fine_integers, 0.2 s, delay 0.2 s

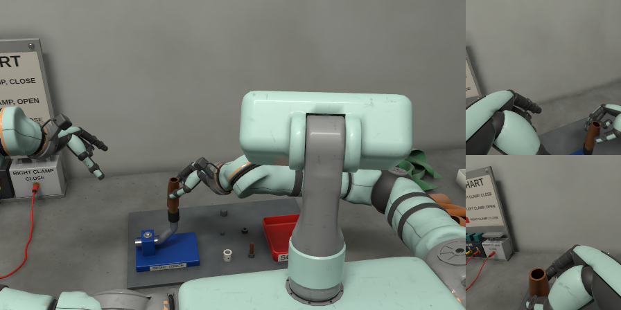R 506 155 189, 6 79 -61, 100 -7 0, 9, tips 12 23 104, 13 52 105, 5 38 53. L 465 286 301, -1 -67 -74, -100 1 1, 61, tips 13 11 103, 13 -89 104, 5 -37 62. Base. Camera -357 172 805, 84 -14 -52, -16 -99 1
50551,15459,18905,-17446,-16170,-8582,922,1232,2334,10402,1289,5221,10515,550,3810,5294,46475,28563,30115,17851,-17990,6784,6073,1284,1061,10322,1306,-8885,10390,513,-3659,6230,0,0,0

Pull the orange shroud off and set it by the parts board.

50674,15646,22277,-18022,-16550,-7778,0,1497,4015,9910,1595,3337,9831,548,3812,5283,46482,28571,30112,17861,-18009,6778,6059,1269,1025,10334,1381,-8904,10426,492,-3706,6262,2,2,2
